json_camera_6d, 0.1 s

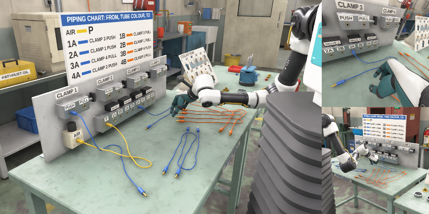R 56 26 1172, -48 84 25, -19 -38 91, 12, tips 15 28 124, 15 66 125, 6 43 74, -10 40 65, -21 39 59. Base. Camera 528, 1 -92 -38
{"arm": {"position": [0.056, 0.026, 1.172], "rotation": [-0.858, -0.384, -0.341, -0.193, -0.375, 0.907], "gripper": 0.012, "thumb": [0.015, 0.028, 0.124], "index": [0.015, 0.066, 0.125], "middle": [0.006, 0.043, 0.074], "ring": [-0.010, 0.040, 0.065], "little": [-0.021, 0.039, 0.059]}, "base": [0.000, 0.000, 0.000]}

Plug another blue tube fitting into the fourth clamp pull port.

{"arm": {"position": [0.034, 0.029, 1.164], "rotation": [-0.823, -0.327, -0.464, -0.352, -0.348, 0.869], "gripper": 0.013, "thumb": [0.015, 0.027, 0.124], "index": [0.015, 0.067, 0.125], "middle": [0.006, 0.043, 0.074], "ring": [-0.010, 0.040, 0.066], "little": [-0.021, 0.039, 0.060]}, "base": [0.000, 0.000, 0.000]}
